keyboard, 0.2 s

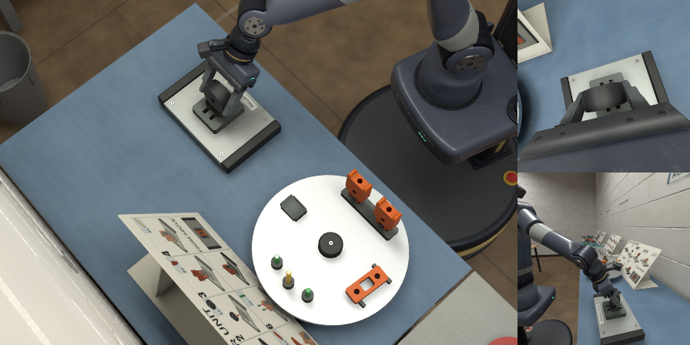R -126 1434 794, -40 85 -35, -66 0 75, 68. Base. Camera 1482, -2 92 40, 100 2 0

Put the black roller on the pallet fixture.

> a2 f5 w2 x10
